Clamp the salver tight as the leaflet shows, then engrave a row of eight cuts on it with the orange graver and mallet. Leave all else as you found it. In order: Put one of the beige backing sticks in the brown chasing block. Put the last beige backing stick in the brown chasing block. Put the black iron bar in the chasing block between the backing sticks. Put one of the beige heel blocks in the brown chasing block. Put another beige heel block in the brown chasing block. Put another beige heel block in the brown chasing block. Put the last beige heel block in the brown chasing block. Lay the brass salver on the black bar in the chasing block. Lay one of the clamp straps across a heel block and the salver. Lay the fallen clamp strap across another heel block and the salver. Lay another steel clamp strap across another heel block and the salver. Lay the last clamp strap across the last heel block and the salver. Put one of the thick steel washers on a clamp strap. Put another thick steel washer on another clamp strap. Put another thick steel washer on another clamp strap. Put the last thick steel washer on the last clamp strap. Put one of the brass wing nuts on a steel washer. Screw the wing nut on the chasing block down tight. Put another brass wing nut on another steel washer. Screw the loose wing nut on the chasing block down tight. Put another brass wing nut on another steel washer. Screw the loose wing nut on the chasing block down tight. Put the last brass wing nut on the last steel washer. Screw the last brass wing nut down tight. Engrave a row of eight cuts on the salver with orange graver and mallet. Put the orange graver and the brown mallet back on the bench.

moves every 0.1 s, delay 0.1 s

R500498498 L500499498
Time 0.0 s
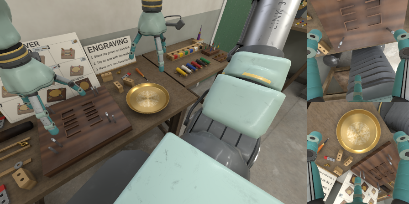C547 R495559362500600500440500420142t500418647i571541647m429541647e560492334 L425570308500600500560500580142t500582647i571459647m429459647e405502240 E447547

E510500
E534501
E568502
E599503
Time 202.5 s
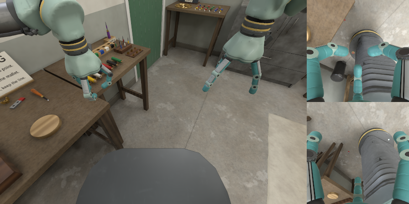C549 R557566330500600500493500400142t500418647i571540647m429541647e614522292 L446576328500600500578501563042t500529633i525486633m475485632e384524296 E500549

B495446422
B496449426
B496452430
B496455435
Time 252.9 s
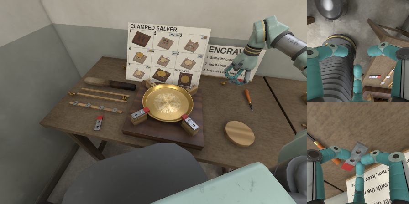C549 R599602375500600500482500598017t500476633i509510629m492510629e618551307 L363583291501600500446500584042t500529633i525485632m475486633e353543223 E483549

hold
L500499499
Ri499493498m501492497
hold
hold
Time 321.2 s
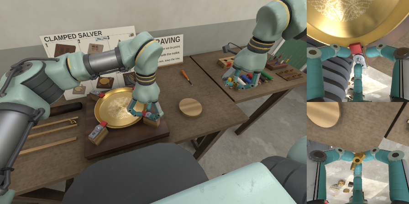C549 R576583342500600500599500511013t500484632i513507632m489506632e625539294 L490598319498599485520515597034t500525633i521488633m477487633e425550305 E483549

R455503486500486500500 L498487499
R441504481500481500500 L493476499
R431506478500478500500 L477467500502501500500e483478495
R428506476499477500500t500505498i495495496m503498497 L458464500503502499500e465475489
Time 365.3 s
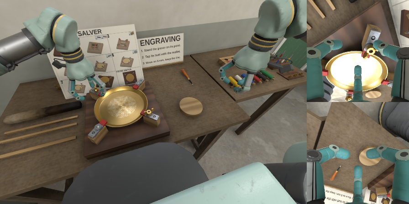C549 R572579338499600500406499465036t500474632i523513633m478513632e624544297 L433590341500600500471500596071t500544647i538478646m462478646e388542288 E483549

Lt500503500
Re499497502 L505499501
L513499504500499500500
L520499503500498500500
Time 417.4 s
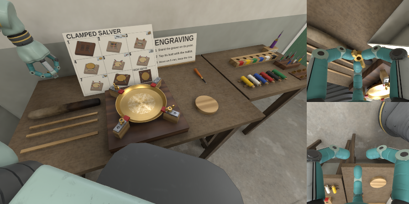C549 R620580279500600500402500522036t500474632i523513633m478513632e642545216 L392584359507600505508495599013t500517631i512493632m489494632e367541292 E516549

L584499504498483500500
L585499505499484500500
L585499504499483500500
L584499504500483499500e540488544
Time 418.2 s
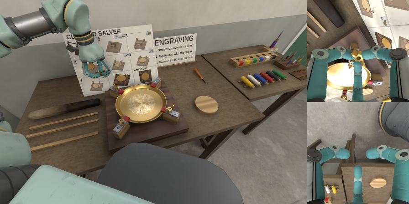C549 R620580278500600500402500522036t500474632i523513633m478513632e641545216 L446584362504600505470497595012t500517631i512493632m489494632e391534319 E516549

L584499505499484500500
L583499505500484500500
L583501505500483500500
L581508505500483499500
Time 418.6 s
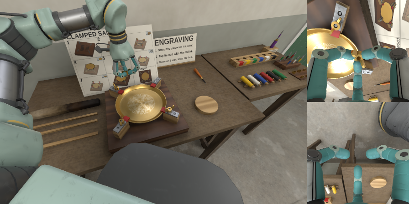C549 R620581278500600500402500522036t500474632i523513633m478513632e641545215 L474584365503600504453497588012t500517632i512493632m489494632e413533331 E516549

L577515505500484499500
L561522504500487499500t500495498i492506494m507505496
L543523503500490499500
L523517501
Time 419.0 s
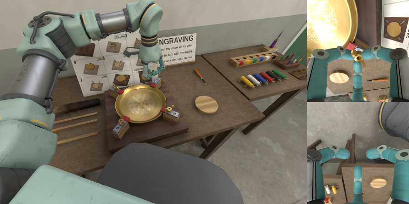C549 R620581278499600500402499522036t500474632i523513633m478513632e641545215 L498590367502600504438498579012t500517632i512493632m489494632e433537337 E516549

hold
hold
L499499499501500500500
hold
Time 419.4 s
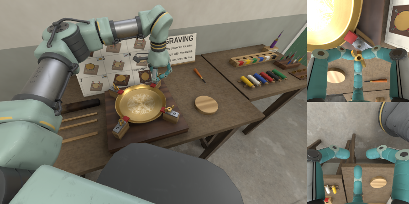C549 R620580278500600500402500522036t500474632i523513633m478513632e641545215 L502593367503600504436498576013t500517632i512493632m489494632e435539337 E516549

L499499499
hold
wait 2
L497499499
hold
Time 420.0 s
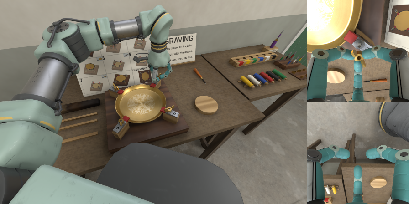C549 R620581278499600500402499522036t500474632i523513633m478513632e641545215 L502593367503600505436498577012t500517632i512493632m489494632e435539337 E516549

L497499499
hold
hold
hold
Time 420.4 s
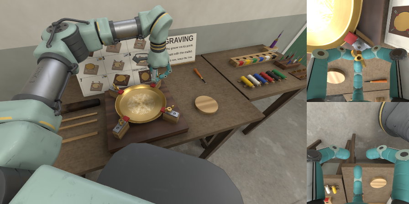C549 R620581278499600500402499522036t500474632i523513633m478513632e641545215 L502593367503600505436498577012t500517632i512493632m489494632e435539337 E516549

L494500499501502500500
L490502499501503501500
L490504499
L493505499t500494496i492507494m508503495
L497506499
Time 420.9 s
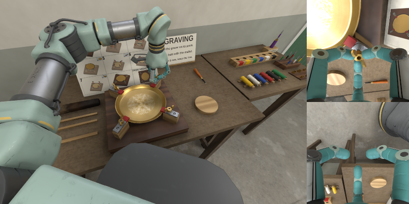C549 R620581278499600500402499522036t500474632i523513633m478513632e641545215 L500594367502600506438497578012t500517632i512493632m489494632e433540337 E516549

L498506499500502500500
L499504499500510500500
L499502499500520500500
L499501499500533500500
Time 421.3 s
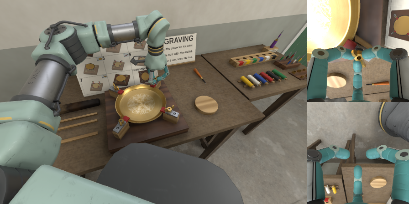C549 R620581278499600500402499522036t500474632i523513633m478513632e641545215 L499596367502600506442497582012t500517632i512493632m490494632e432540337 E516549

L498500499500543500500
L498500499500551499500
L498500499500555499500
L498500499500555499500
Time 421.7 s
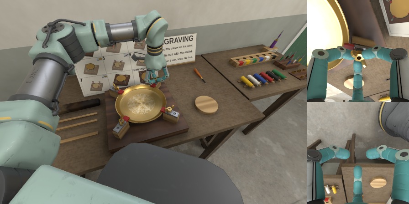C549 R620581278499600500402499522036t500474632i523513633m478513632e641545216 L499596367504600504487497599012t500517632i512493632m490494632e431539337 E516549

L499500499501554500500
L499500499501549500500
L499500499500542500500
L500500499500528499500
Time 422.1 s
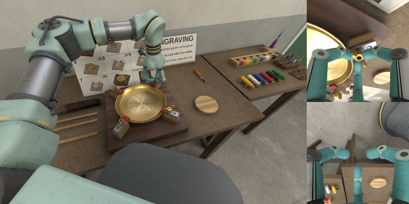C549 R620581278500600500402499522036t500474632i523513633m478513632e641545216 L499596366506600501544496590012t500517632i512493632m490494632e431536336 E516549

L500500499
Li493508494m506504496
L500500499500502500500
hold
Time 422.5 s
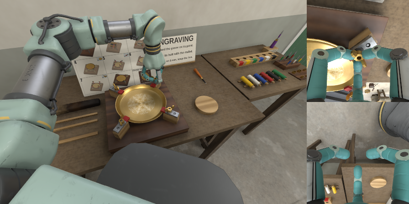C549 R620581278500600500402499522036t500474632i523513633m478513632e641545215 L499596366507600500559496580012t500517632i512493632m490494632e431536336 E516549

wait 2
L500499499t500497498i496504497m503502498
L500497499t500499500i499500500m501500500
L500495499t500502500i501499500m499499500
L500492499t500503500i502499500m498499500
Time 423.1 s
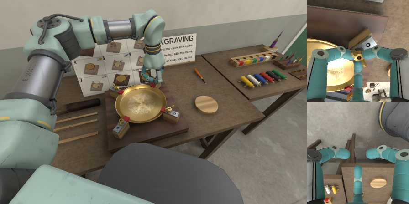C549 R620581278499600500402499522036t500474632i523513633m478513632e641545215 L499596366506600500560497580014t500518632i512492632m489494632e431536336 E516549

L500491499t500504499i503499499m496498499
L499490499t500508500i508496499m490495500
L497488498500500503500t500513503i517491501m484491502
L494487495500500506500t500515509i522488512m479488512
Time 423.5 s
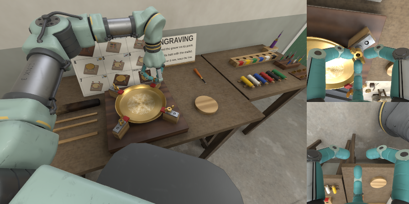C549 R620581278499600500402499522036t500474632i523513633m478513632e641545215 L499594366506600500560497580027t500524632i518490632m483491632e431534336 E516549

L494489489500500506500t500517514i517491514m483490514
L496494481t500511511i510494511m488493511
L497497475501499502500m495497504
L496499472500498501500
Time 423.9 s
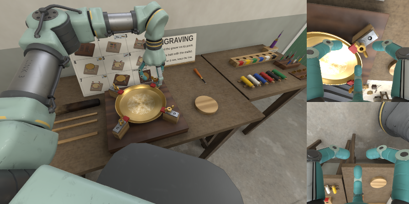C549 R620581278499600500402499522036t500474632i523513633m478513632e641545215 L497591362500600500560500580071t500543646i538478646m462479646e431531335 E516549

L492499473500497500500
L486499476t500501499
L480500483500497500500
L476500492500497500500
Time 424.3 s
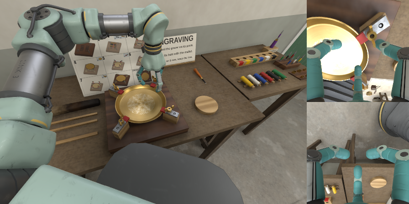C549 R620581278499600500402499522036t500474632i523513633m478513632e641545215 L495591354500600500558500582074t500547647i538478647m462478646e426531334 E516549

L476499504499497500500t500496500
L479499514499497500500t500496500
L488499522500497500500t500496500
L498500525500497500500
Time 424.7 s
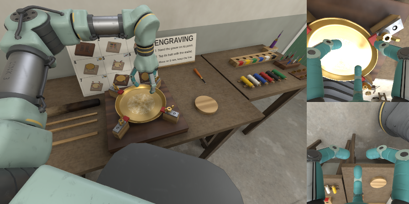C549 R620580278499600500402499522036t500474632i523513633m478513632e641545216 L488591356500600500555500583071t500542646i538478647m462478646e421531333 E516549

L510500522500497500500
L519500516500497500500t500503500
L524499505501497500500
L525499495501497500500t500506501
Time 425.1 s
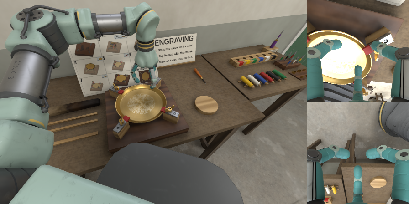C549 R620581278500600500402500522036t500474632i523513633m478513632e641545216 L491591362500600499552500585069t500539646i538478647m462478646e428531335 E516549

L520499484500497500500t500506501
L514499477500497500500t500505501
L502499473
L492499474500498499500
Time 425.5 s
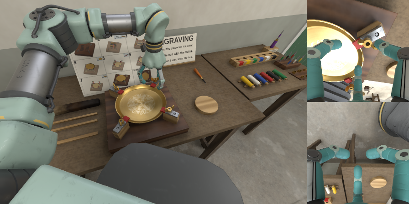C549 R620581278499600500402499522036t500474632i523513633m478513632e641545215 L498591358500600500549500587074t500547647i538478647m462478646e430531335 E516549

L482499481500497499500
L476499490t500496499
L475500501500497500500t500495499
L477499511500497500500t500494499
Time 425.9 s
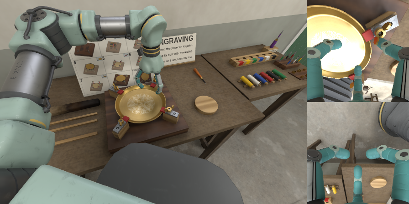C549 R620581278499600500402499522036t500474632i523513633m478513632e641545215 L493591352501600500547500588075t500548647i538478647m462478646e423532334 E516549

L485499520500496500500t500495499
L494499525t500497500
L507500524500497500500
L515500519500497500500t500502501
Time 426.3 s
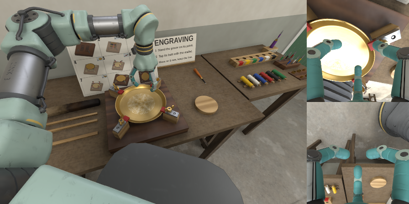C549 R620580278500600500402499522036t500474632i523513633m478513632e641545216 L489591359501600500544500590069t500540646i538478647m462478646e423532334 E516549

L514500511t500504501
Lt500506501
Lt500506501
Lt500505501
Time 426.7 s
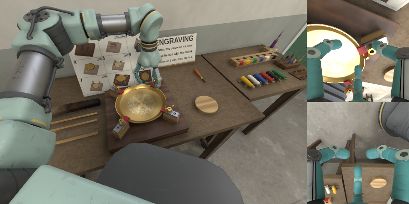C549 R620581278499600500402499522036t500474632i523513633m478513632e641545215 L493592362500600500542500591070t500541646i538478647m462478646e427532335 E516549

Lt500505500
Lt500504500
L505499498500500500500
L513499496500499500500
